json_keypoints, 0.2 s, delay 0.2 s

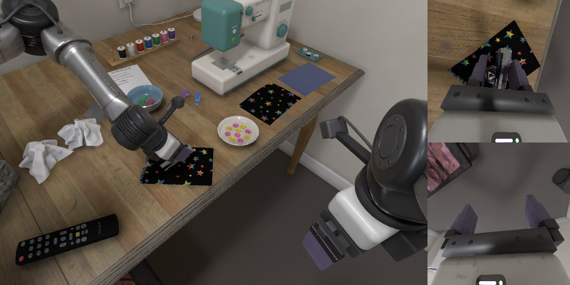R 507 -353 269, 5 3 -100, 95 -30 4, 94. L 530 58 60, 56 0 -83, 0 -100 0, 43. Base. Camera 284 -330 590, 47 48 -74, 73 -69 2
{"right": {"points": [500.3, -356.6, 388.6, 452.5, -336.1, 266.4, 561.2, -370.1, 271.4]}, "left": {"points": [463.3, 58.7, 159.8, 530.3, 26.7, 60.3, 530.6, 90.0, 60.3]}, "base": [0.0, 0.0, 0.000]}

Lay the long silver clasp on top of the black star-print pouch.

{"right": {"points": [500.2, -356.5, 388.6, 452.5, -336.0, 266.4, 561.2, -370.0, 271.4]}, "left": {"points": [463.2, 58.7, 128.2, 530.2, 29.9, 28.8, 530.5, 87.0, 28.7]}, "base": [0.0, 0.2, 0.000]}
